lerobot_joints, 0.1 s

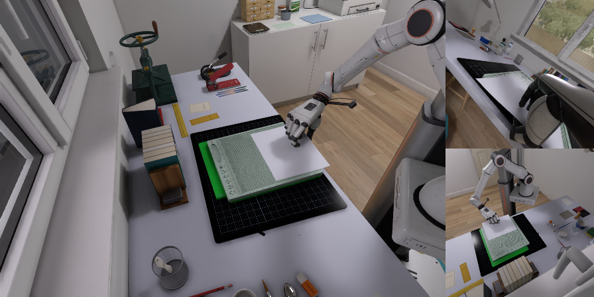R joints 134 43 99 25 92 -167, -118 -451 24, 34 -7 -94, 86 -39 34, 11, tips 24 43 155, 25 88 156, 9 62 106, -14 57 94, -31 56 85. Torso joints 444. Camera 659 -327 731, -61 -40 -68, -48 87 -8
{"j1.pos": 134.0, "j2.pos": 43.4, "j3.pos": 98.8, "j4.pos": 24.9, "j5.pos": 91.6, "j6.pos": -167.3, "grip.pos": 8, "thumb_x.pos": 24.1, "thumb_y.pos": 42.5, "thumb_z.pos": 154.8, "index_x.pos": 24.8, "index_y.pos": 87.9, "index_z.pos": 156.4, "middle_x.pos": 9.2, "middle_y.pos": 62.2, "middle_z.pos": 105.6, "ring_x.pos": -13.9, "ring_y.pos": 57.2, "ring_z.pos": 93.9, "little_x.pos": -30.6, "little_y.pos": 55.8, "little_z.pos": 85.0, "t1.pos": 443.6}

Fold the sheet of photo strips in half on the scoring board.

{"j1.pos": 134.1, "j2.pos": 43.4, "j3.pos": 98.8, "j4.pos": 24.8, "j5.pos": 91.7, "j6.pos": -167.3, "grip.pos": 5, "thumb_x.pos": 24.1, "thumb_y.pos": 45.5, "thumb_z.pos": 154.8, "index_x.pos": 24.7, "index_y.pos": 83.8, "index_z.pos": 156.4, "middle_x.pos": 9.2, "middle_y.pos": 62.3, "middle_z.pos": 105.8, "ring_x.pos": -13.9, "ring_y.pos": 57.2, "ring_z.pos": 93.3, "little_x.pos": -30.4, "little_y.pos": 55.9, "little_z.pos": 85.0, "t1.pos": 443.6}
